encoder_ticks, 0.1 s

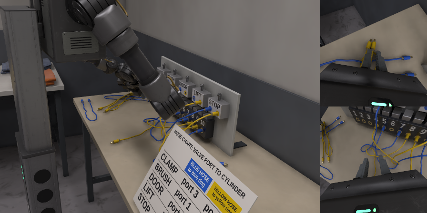R joints 33 18 -78 119 -26 -81 82, 400 21 195, 56 32 -76, 50 -87 0, 30. L joints 18 41 -37 70 -6 -51 85, 558 540 51, 47 43 -77, 68 -74 0, 14. Torso joints 942. Base. Camera -240 -1161 687, 48 80 -37, 86 -51 3
2421,2256,1162,3399,1750,1131,2975,30,2251,2510,1628,2840,1983,1467,3010,14,942,0,0,2048

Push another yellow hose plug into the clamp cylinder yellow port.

2419,2256,1165,3397,1749,1133,2974,30,2254,2495,1611,2805,2009,1489,3000,14,942,0,0,2048
